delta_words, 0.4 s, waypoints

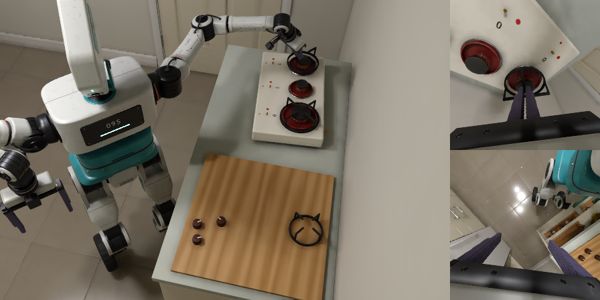R -515 1169 636, 0 100 0, 87 0 50, 128. L 320 1300 1484, 40 87 30, -60 0 80, 6. Base. Camera 1452, 0 80 60, 100 0 0

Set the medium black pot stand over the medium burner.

R right 0 L down 12 away 1 tipaway 0 close 6 B500500500
